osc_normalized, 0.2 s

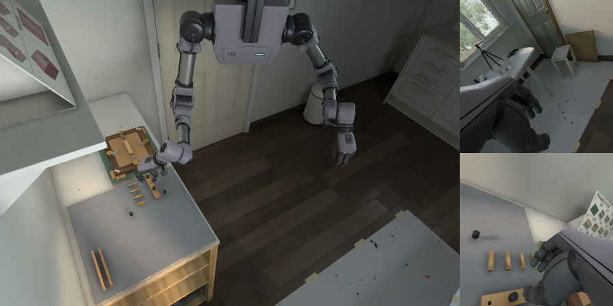R 374 -443 93, -1 -4 -100, -19 -98 4, 31, tips 15 24 124, 23 70 125, 5 70 126, -11 40 66, -27 38 59. L 402 402 203, 1 -1 -100, -100 1 -1, 34, tips 15 -23 124, 23 -71 125, 5 -71 125, -11 -40 66, -27 -38 60. Base. Camera 1183 -260 1142, -66 14 -73, 13 99 8

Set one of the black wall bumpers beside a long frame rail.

[0.000, 0.000, 0.000, 0.000, 0.000, 0.000, 0.34, 0.000, 0.000, 0.000, 0.000, 0.000, 0.000, 0.000, 0.000, 0.000, 0.000, 0.000, 0.000, 0.000, 0.000, 0.000, 0.000, 0.000, 0.000, 0.000, 0.000, 0.000, 0.29, 0.000, 0.000, 0.000, 0.000, 0.000, 0.000, 0.000, 0.000, 0.000, 0.000, 0.000, 0.000, 0.000, 0.000, 0.000, 0.102, 0.069, 0.100]
